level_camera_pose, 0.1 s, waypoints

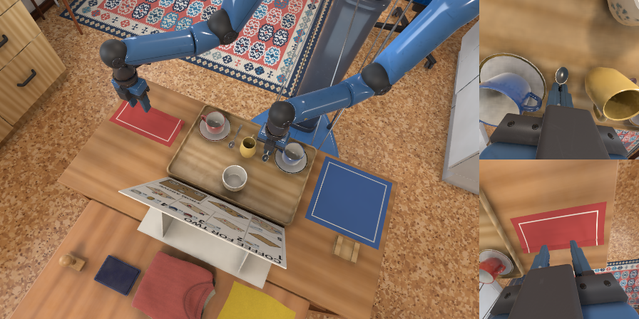R -278 831 575, 6 100 -2, -92 7 39, 43. L 167 905 457, 0 100 0, -91 0 40, 5. Base. Camera 926, 6 91 42, 100 -7 0
R431708394506600498408507539043 L542726364500600500409500540005 B500500500

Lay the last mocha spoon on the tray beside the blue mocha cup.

L542727364500600500409500540000 B500499500
